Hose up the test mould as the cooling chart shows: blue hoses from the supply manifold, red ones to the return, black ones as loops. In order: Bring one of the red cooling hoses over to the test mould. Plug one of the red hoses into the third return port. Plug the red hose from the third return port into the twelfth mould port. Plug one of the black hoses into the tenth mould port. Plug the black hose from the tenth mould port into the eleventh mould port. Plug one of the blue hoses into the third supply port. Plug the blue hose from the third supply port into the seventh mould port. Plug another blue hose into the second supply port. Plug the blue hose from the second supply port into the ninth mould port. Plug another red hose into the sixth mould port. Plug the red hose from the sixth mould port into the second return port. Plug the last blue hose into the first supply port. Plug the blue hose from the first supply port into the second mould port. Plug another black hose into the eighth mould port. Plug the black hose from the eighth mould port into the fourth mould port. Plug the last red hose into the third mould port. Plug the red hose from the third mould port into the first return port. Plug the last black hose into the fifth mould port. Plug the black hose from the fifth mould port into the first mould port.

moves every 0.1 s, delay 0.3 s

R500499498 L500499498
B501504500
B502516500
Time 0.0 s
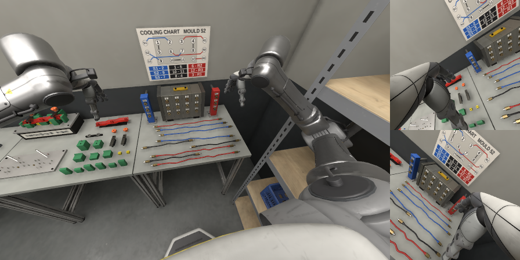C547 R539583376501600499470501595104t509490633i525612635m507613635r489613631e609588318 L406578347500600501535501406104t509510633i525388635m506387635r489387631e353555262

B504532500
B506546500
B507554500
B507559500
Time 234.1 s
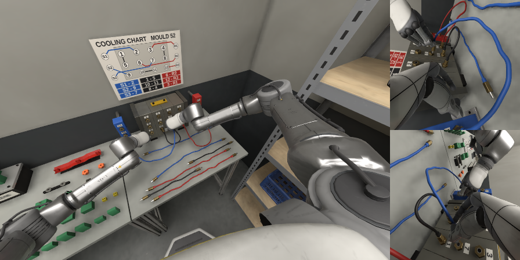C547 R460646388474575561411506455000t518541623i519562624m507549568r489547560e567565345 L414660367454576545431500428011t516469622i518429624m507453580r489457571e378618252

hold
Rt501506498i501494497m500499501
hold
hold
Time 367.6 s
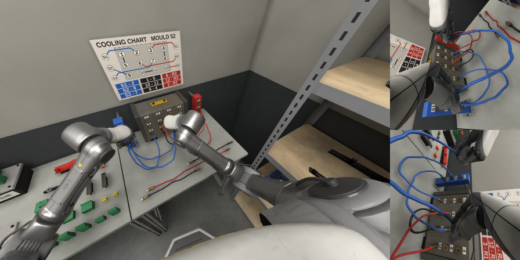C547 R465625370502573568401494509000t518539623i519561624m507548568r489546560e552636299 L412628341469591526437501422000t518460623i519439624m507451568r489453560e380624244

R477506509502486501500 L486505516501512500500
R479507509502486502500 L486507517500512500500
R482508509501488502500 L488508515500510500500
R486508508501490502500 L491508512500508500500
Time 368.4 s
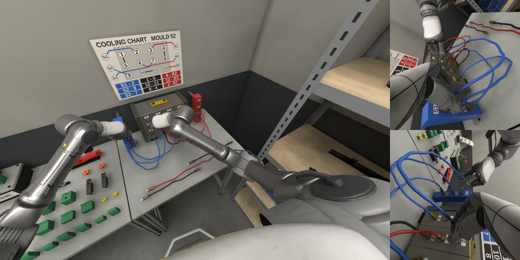C547 R445630376475569568404492473000t518539623i519561624m507548568r489546560e551628311 L401633354479592534416502445000t518460623i519439624m507451568r489453560e371614247

Rt501506498i501494497 L501499499t501494498i501506498
Rm500500501 Lm500500501r500500501
Rr500500501
Lr500501501
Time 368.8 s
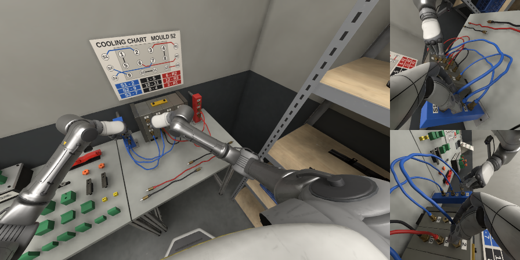C547 R444631377472569567405491470000t518539623i519561624m507548568r489546560e551626313 L400634355481592535415502448000t518460623i519439624m507451568r489453560e371613248

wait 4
R502499499500499500500 L503499499
hold
hold
hold
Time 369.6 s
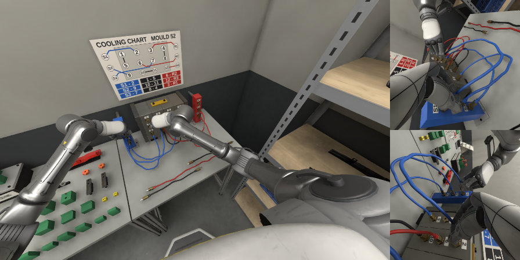C547 R444631377472569567405491470000t518539623i519561624m507548569r489546561e551626313 L400634355480592535415502448000t518460623i519438625m507451569r489454561e371613248

L501498501499499499500
L500497502497499499500
L500496503497498498500
L501496504497498498500
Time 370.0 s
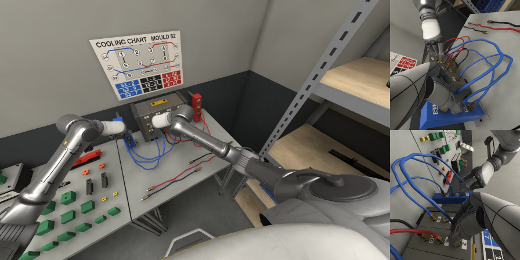C547 R444631377472569567405491469000t518539623i519561624m507548569r489546561e552626314 L400634355480592535415502448000t518460623i519438625m507451569r489454561e371613248

hold
hold
hold
hold
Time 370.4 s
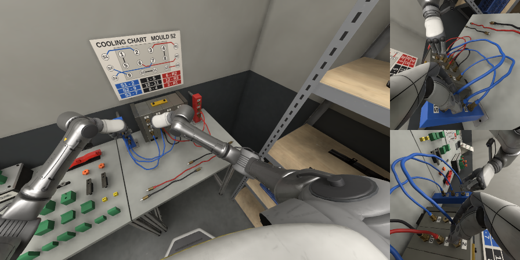C547 R444631377472569567405491469000t518539623i519561624m507548569r489546561e552626314 L400633357482593531416502446000t518460623i519438625m507451569r489454561e371612251

L500499499
L499499500
L499499501
L500498501
L500498501
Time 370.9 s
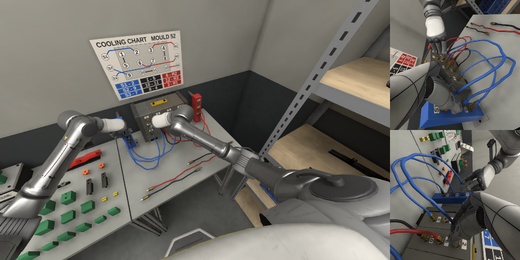C547 R444631377472569567405491469000t518539623i519561624m507548569r489546561e552626314 L400633357482594531416502446000t518460623i519438625m507451569r489454561e371611251

hold
L501499500
L501499500
L500499501
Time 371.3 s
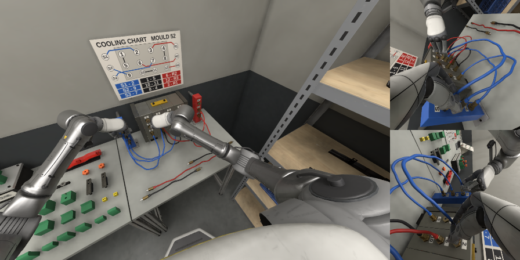C547 R444631377472569567405491469000t518539623i519561624m507548569r489546561e552626314 L400633358482594530416502446000t518460623i519438625m507451569r489454561e371611252

L500498501
L500498501
L500499501
L500499502
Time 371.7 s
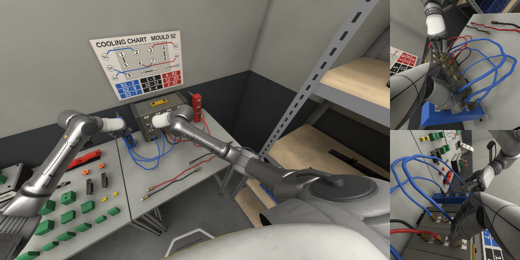C547 R444631377472569567405491469000t518539623i519561624m507548569r489546561e552626314 L399633358482594531416502446000t518460623i519438625m507451569r489454561e371611252

L500499502t501493497
L501499499t501492497i501508496
Lt501490496i502509495r500499499
Lt501490496m500500499
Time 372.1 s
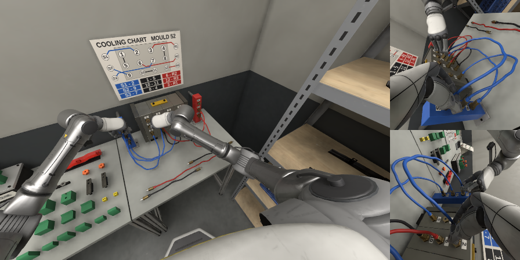C547 R444631377472569567405491469000t518539623i519561624m507548569r489546561e551626314 L399633359482594531416502446000t518460623i519438625m507451569r489454561e371610253

L501499499t501490497
Lt501490497i501509496
hold
Lt501491496i501508496
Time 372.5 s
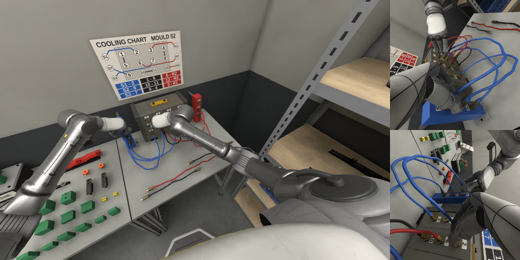C547 R444631377472569567405491469000t518539623i519561624m507548569r489546561e552626314 L399633359482594531416502446000t518460623i519439624m507451569r489453561e372610253

Lt501493497i501506497
L501499500t501493497m500500501
Lr500501501
L500499501
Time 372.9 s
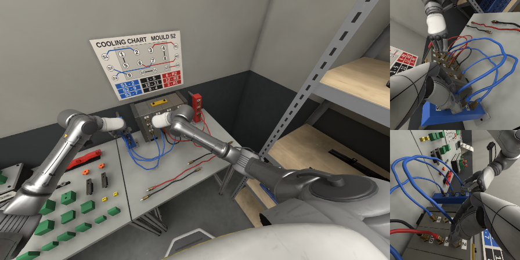C547 R444631377472569567405491469000t518539623i519561624m507548569r489546561e552626314 L399633359482594531416502446000t518460623i519439624m507451568r489453560e371610253

Lt501492497i501508497
L499499502t501492497i501507497
L499499502t501491497i501508497r500499499
L499499502t501490497i502509496m500500499
L499499502t501489496i502510495
L499499502t501488495i502511494
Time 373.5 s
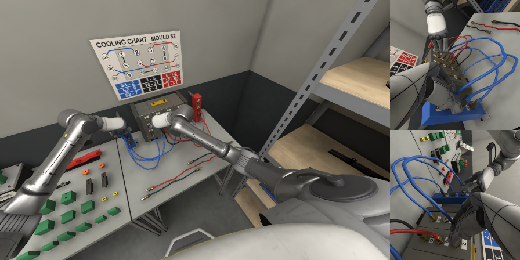C547 R444631378472569567405491469000t518539623i519561624m507548569r489546561e551626314 L399633359482594530416502446000t518460623i519439624m507451569r489454561e371610254

Lt501487495i502512494
L499499503t501487495
Lt501487495
L499499504t501487495
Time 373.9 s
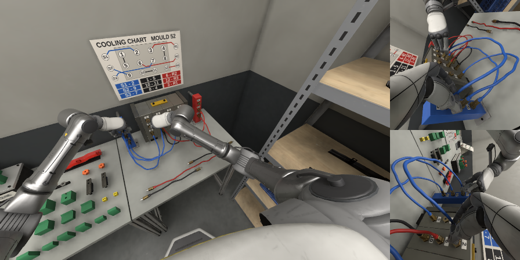C547 R444631378472569567405491469000t518539623i519561624m507548569r489546561e551626314 L398633360482594530416502446000t518460623i519439624m507451568r489453560e372610254

L501499500
hold
hold
hold
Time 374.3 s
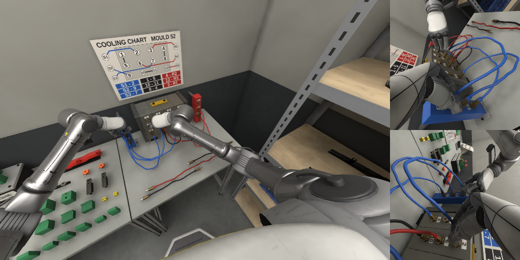C547 R444631378472569567405491469000t518539623i519561624m507548569r489546561e551626314 L398633361482594530416502446000t518460623i519439624m507451568r489453560e372610255

hold
hold
hold
hold
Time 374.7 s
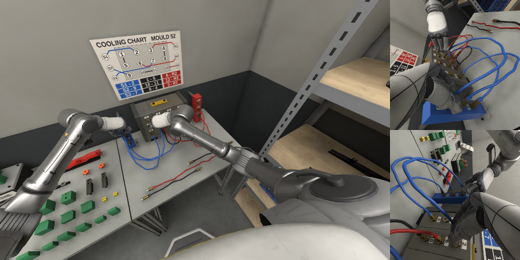C547 R444631378472569567405491469000t518539623i519561624m507548569r489546561e551626314 L398633360482594530416502445000t518460623i519439624m507451568r489453560e372610254

Lt502484493i503514492
L500498500t503478490i504520488
L500498501t503477489i504521487
L500498502t503477489i502521487
Lt503476489
L499498503t503476489
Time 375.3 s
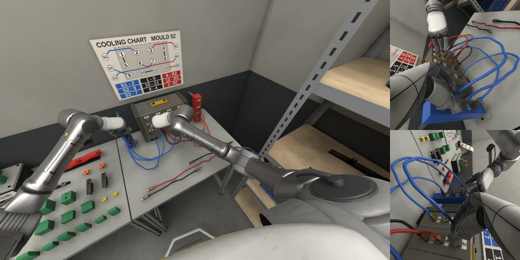C547 R444631377472569567405491469000t518539623i519561624m507548569r489546561e552626314 L398633360482594530416502445000t518460623i521439624m507451568r489453560e372610254

L499498504t503476489
L498498504t503477489
L498498505t503477489
L498498505t503477489
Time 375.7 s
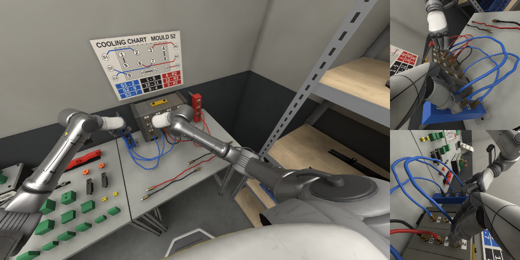C547 R444631378472569567405491469000t518539623i519561624m507548569r489546561e551626314 L398633361482594530416502445000t518460623i520440624m507451568r489453560e371610255

L498498506t503477489
Lt503477489
L498498505t503477489
L499498504t503477489
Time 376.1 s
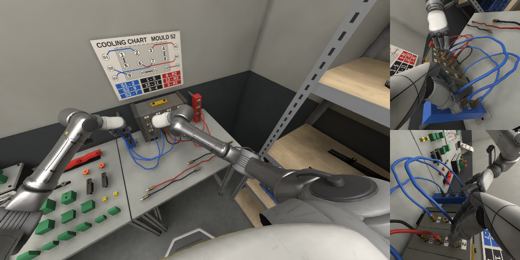C547 R444631378472569567405491469000t518539623i519561624m507548569r489546561e551626315 L398633362482594530416502446000t518460623i520440623m507451568r489453560e371609256

Lt503477489
Lt503477489
Lt503477489
Lt503477489
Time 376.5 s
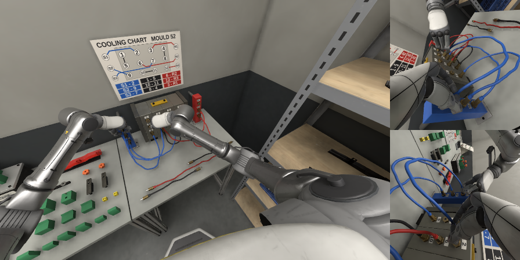C547 R444631378472569567405491469000t518539623i519561624m507548569r489546561e551626315 L397633362482594530416502445000t518460623i520440623m507451568r489453560e372609256

Lt503477489
Lt503477489
Lt503477489
L500498502t503477489
L500498501t503477489
L501498500t503477489
L502498499t503477489
L502498498t503477489
L503498497t503477489
L503498496t502479491i503518490
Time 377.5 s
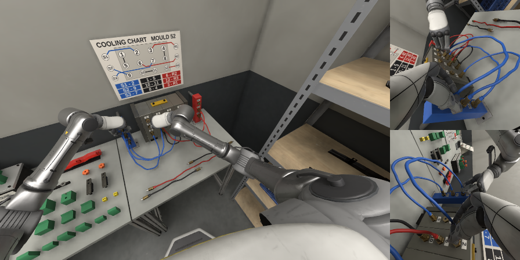C547 R444631378472569567405491469000t518539623i519561624m507548569r489546561e551626314 L397633362482594530416502445000t518460623i520440623m507451568r489453560e372609255

L504498495t502482492i502516491
Lt502480491i503518490
Lt503477489i504520488
Lt503476488i502521487
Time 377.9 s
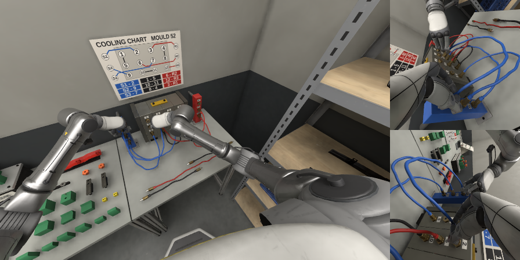C547 R444631377472569567405491469000t518539623i519561624m507548569r489546561e552626313 L398633361482594531416502445000t518460623i519440624m507451568r489453560e372609254

Lt503476488
Lt503476488
Lt503476488
Lt503476488
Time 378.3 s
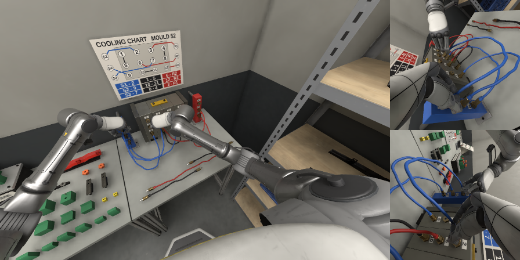C547 R444631377472569567405491469000t518539623i519561624m507548569r489546561e552626313 L398633360482594531416502445000t518460623i519440624m507451568r489453560e372610253

Lt503476488
Lt503477488i504521487
L502498498t502485493i503513492m500501503r500501502
L502498499t500499497i500500497m500502508r500503507
L502498499t499508499i499491500m499500509r500502507
Lt499509499i497489500m499500507r500501506
Lt498509500i497490501m500500505r500501505
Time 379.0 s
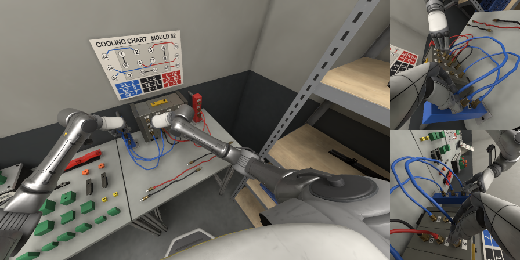C547 R444631377472569567405491469000t518539623i519561624m507548569r489546561e552626313 L398633360482594530416502445000t518460623i520440624m507452568r489454561e372609254

Lt499504500i498497500
Lt500501500
Lt500499500i500501500m500500501
Li500501500
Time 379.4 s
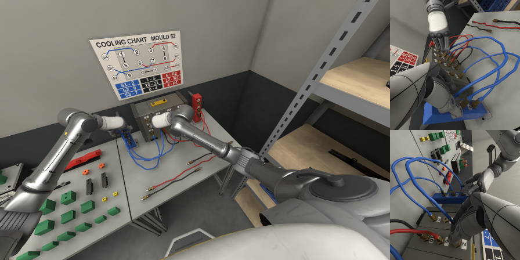C547 R444631377472569567405491469000t518539623i519561624m507548569r489546561e551626314 L398633361482594531416502446011t517468622i518429624m506453578r489456569e371609254

hold
L501498499
R502499501499498499500 L501494498
R504500503499496499500 L502488497
R505501505498495498500t501507498m500500501 L503483497
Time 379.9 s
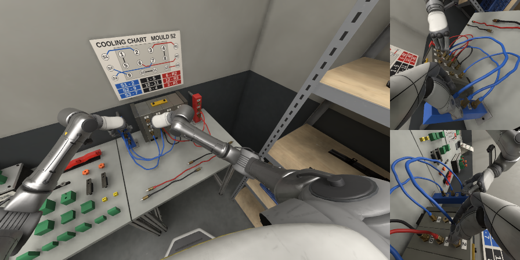C547 R444631377472569567405491469000t518539623i519561624m507548569r489546561e552626314 L398633361482594531416502446012t516469622i518429624m507453580r489457571e372609254

R506501507497494497500t501506498 L506481497501499500500
R506500507497493497500t501507498 L508485498504499500500
R506500507497492497500t501508497i501492496m500500499 L511490501506498501500
R505500506497493497500t501507498i501493497r500500499 L514495503509497501500
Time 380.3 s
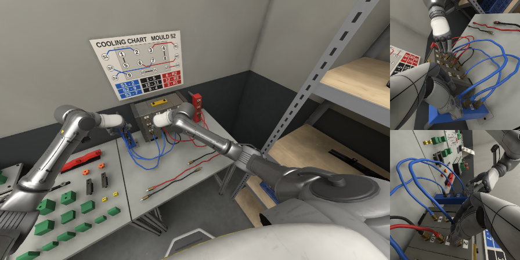C547 R445632379470571564407493464000t518539623i519561624m507548569r489546561e553623316 L398628360482593531416502446011t516469622i518429624m507453580r489457571e371608255

R504500505498495498500t501508497 L516498506511496501500
R503500503498496498500t501507498 L516501507511496501500
R503499502t501506498i501494497 L515503508512496501500
R502498501499498499500t501507498i501493497r500500501 L514506508512496501500
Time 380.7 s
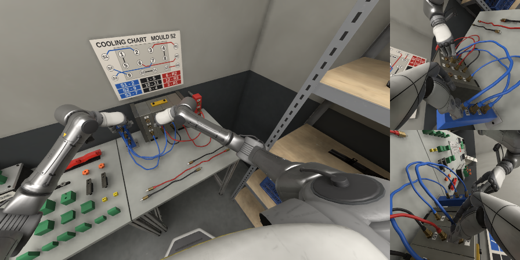C547 R447632382467575558411495455000t518539623i519561624m507548568r489546561e556616323 L403625361480590539418507443011t516469622i518429624m507453580r489457571e372610254

Rt501506498i501494497m500500501 L514510507512496501500
L511512506510496501500
L508513504509496501500
L505510503507497501500
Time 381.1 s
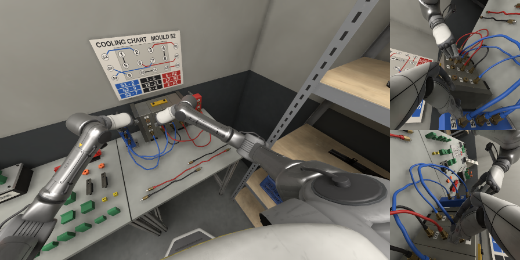C547 R447633383466576555412496452000t518539623i519561624m507548568r489546561e556614325 L408626366476582551421515440011t516469622i518429624m507453580r489457571e378618251

L504507501505498501500
L502503500
L501501499
hold
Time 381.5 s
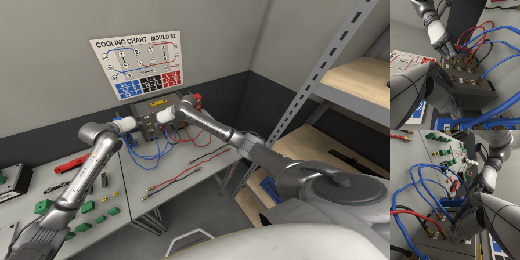C547 R447633383466576555412496452000t518539623i519561624m507548569r489546561e556614325 L411631369473576559424521438011t516469622i518429624m507453580r489457571e385626248

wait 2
R500498499500501500500
R500497500500503500500
R499497501500503500500
R499497501500503500500
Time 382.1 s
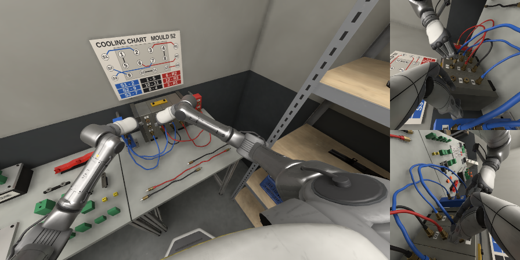C547 R447633383466576555412496452000t518539623i519561624m507548569r489546561e556614325 L411632369472575560424522438011t516469622i518429624m507453580r489457571e386627247

R499498500
hold
hold
hold
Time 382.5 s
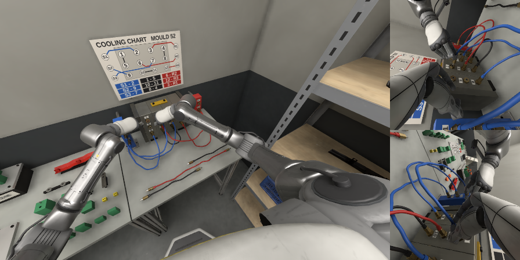C547 R447632384469576556410496456000t518539623i519561624m507548569r489546561e555614325 L411632369472575560424521438011t516469622i518429624m507453580r489457571e386627247

R500498499
R499498500
R499498501
R499499501
hold
R500498500
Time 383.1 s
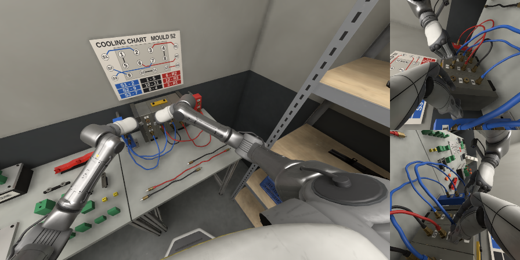C547 R446632384469576557410496456000t518539623i519561624m507548569r489546561e554614325 L411632369472575560424521438011t516469622i518429624m507453580r489457571e386627247

R500498500
hold
R500499500
R499499501
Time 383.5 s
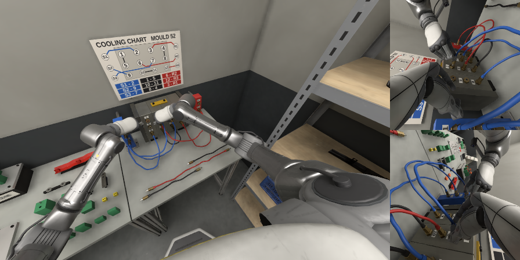C547 R446632385469576557410496456000t518539623i519561624m507548569r489546561e554613325 L411632369472575560424521438011t516469622i518429624m507453580r489457571e386627247

R499499501
R499498501
R499498502t501507498
Rt501508497i502492496
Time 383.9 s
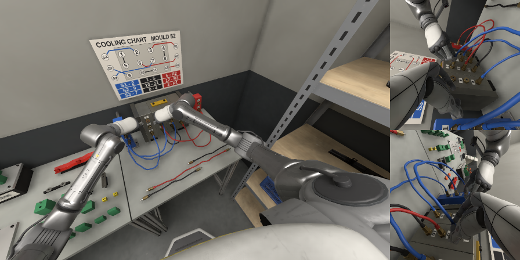C547 R445632385469576556410496456000t518539623i519561624m507548569r489546561e553613326 L411632369472575560424521438011t516469622i518429624m507453580r489457571e386627247

R501499499t501509497i502491496m500500499r500500499
Rt501510497
Rt501510497
R500499498t501510496
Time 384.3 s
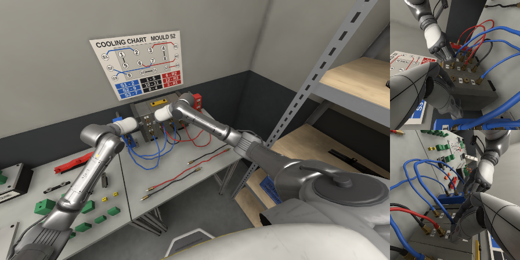C547 R445631386469576557410496456000t518539623i519561624m507548569r489546561e552613327 L411632369472575560424521438011t516469622i518429624m507453580r489457571e386627247

Rt501509496i501490495
hold
Rt501507497i501492496m500501499
R501499499t501507498i501494497m500501500
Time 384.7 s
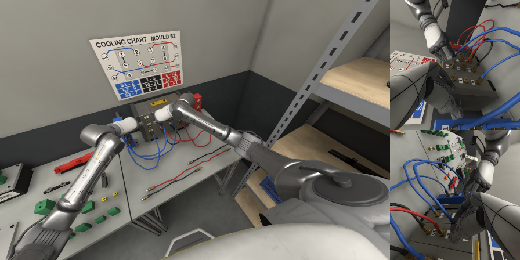C547 R445631385469576557410496456000t518540623i520561624m507548568r489546560e553613326 L411632369472575560424521438011t516469622i518429624m507453580r489457571e386627247

R501499500t501507498m500500501r500500501
Rt501507498
R500499501t501507498
R499499501i501493497
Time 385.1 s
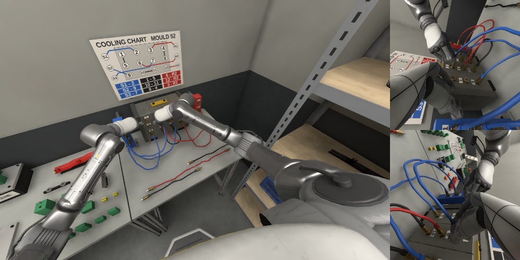C547 R445631385469576557410496456000t518539623i519561624m507549568r489546560e553613326 L411632369472575560424521438011t516469622i518429624m507453580r489457571e386627247

R499499501
R499499502t501509497i502492496r500500499
R499499503t501510497i502491496m500500499
R499499503t501511496i502490495
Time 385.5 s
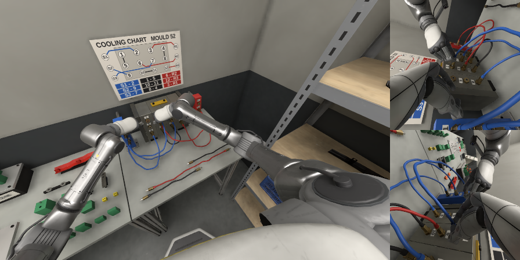C547 R445631386469576557410496456000t518539623i519561624m507548569r489546561e553613327 L411632369472575560424521438011t516469622i518429624m507453580r489457571e386627247

R499500502t501512496i501489495
R499500501t501512495i501488494
R499499502t501513495i502488494
R499499502t501513495
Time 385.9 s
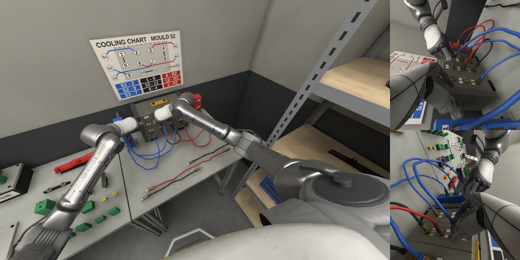C547 R445631387469576556410496456000t518540623i520561624m507548568r489546560e552612327 L411632369472575560424521438011t516469622i518429624m507453580r489457571e386627247

R498500503t501513495
hold
R500499499
R501499499
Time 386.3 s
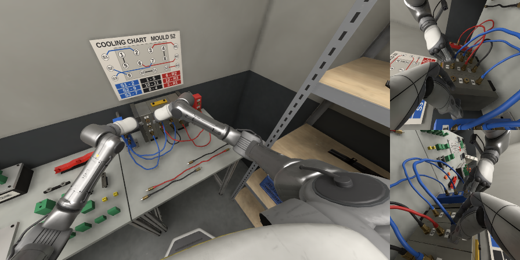C547 R444631387469576556410496456000t518540623i519560624m507548568r489546560e552612327 L411632369472575560424521438011t516469622i518429624m507453580r489457571e386627248

hold
hold
hold
hold
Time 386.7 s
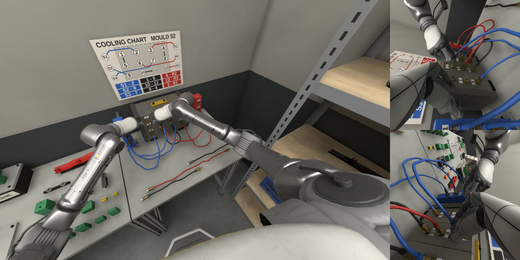C547 R444631387469576557410496456000t518540623i519560624m507548568r489546560e552612327 L411632369472575560424521438011t516469622i518429624m507453580r489457571e386627247

R501499499t501512495
R501499498t501509497i502492496m500500502r500500502
R501500498t500502498i500499498m500500505r500499506
R501502498t499496500i499505500m500499510r500500507
R501502498t499495500i499506500m500499509r500497508
R501502498t499495500i499506500r500499505
Rt500498500i500502500r500498503
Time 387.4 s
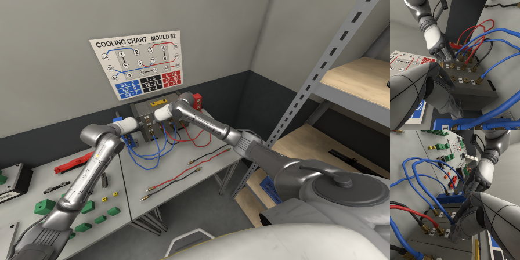C547 R445631387469576557410496456000t518539623i519561624m507548570r489546563e552612327 L411632369472575560424521438011t516469622i518429624m507453580r489457571e386627247

R501500499m500500502r500500501
Ri500499500
hold
hold
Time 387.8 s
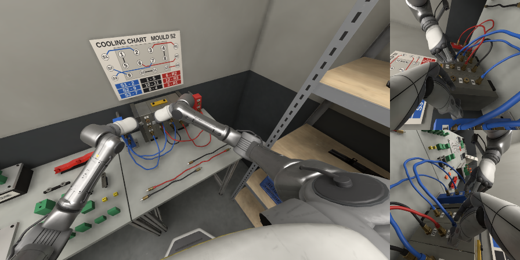C547 R445633386469576557410496456007t517534622i518567624m507547579r489544571e552613326 L411632369472575560424521438011t516469622i518429624m507453580r489457571e386627247

Rt500501500
R501500499t501504500i501496500
Rt501505500i501495500
R500500499t501505500i501495500
Rt501505500i500495500
Rt500503499i500498499
Rt501506497i501494496m500500498r500500498
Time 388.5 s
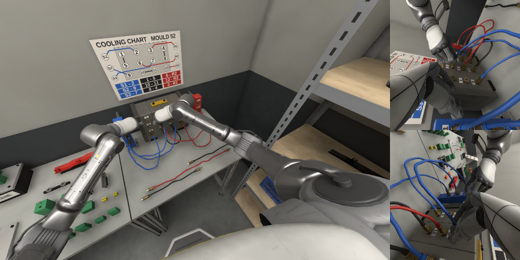C547 R445633386469576557410496456001t518538623i519563624m507547580r489544571e552613326 L411632369472575560424521438011t516469622i518429624m507453580r489457571e386627247

Rt501510495i502490494m500500496r500500497
Rt501511496r500500497
Rt501511496i502490495m500500497r500500497
Rt501511496m500500497r500500497
Rt501513495i502487494m500500497r500500497
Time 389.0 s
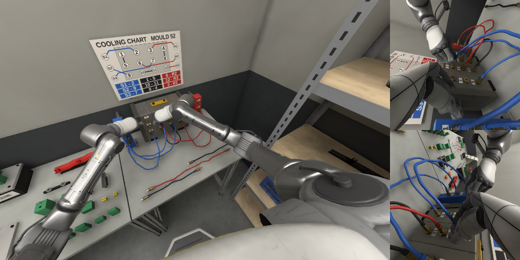C547 R445633387469576557410496456000t518540622i519562623m507547578r489544569e552613326 L411632369472575560424521438011t516469622i518429624m507453580r489457571e386627247

R500499499t502520491i503481489m500500497r500501497
R500498500t503523490i504478487m500500497r500501497
R500497501t503523490m500500497r500501497
R499497502t502521491i504481489m500500497r500501497
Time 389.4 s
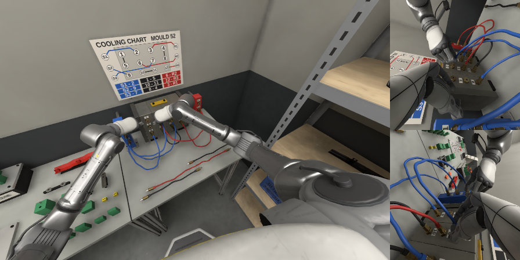C547 R445633387469576557410496456000t518540622i520562623m507547574r489544566e552613326 L411632369472575560424521438011t516469622i518429624m507453580r489457571e386627247

R498498503t503523489i505479487m500501497
R497498503t503523489r500501499
R497498504t503523489m500501499r500501499
R497498505t502523490
